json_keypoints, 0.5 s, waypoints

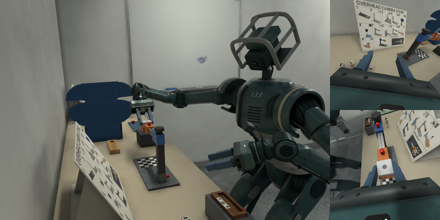R 517 -205 207, 1 80 -61, 100 -1 0, 39. L 442 286 194, 81 -50 -30, -53 -85 0, 65. Base. Camera 802 962 526, -30 -93 -22, -95 31 -3
{"right": {"points": [516.2, -300.3, 279.7, 487.6, -204.4, 207.1, 546.7, -205.2, 206.9]}, "left": {"points": [345.5, 346.6, 230.3, 419.9, 250.0, 193.6, 465.0, 322.0, 194.0]}, "base": [0.0, 0.0, 0.000]}

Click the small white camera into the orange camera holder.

{"right": {"points": [516.2, -301.3, 279.4, 493.4, -204.8, 207.7, 541.1, -205.4, 207.5]}, "left": {"points": [345.1, 346.2, 230.2, 419.4, 249.6, 193.6, 464.6, 321.6, 194.0]}}
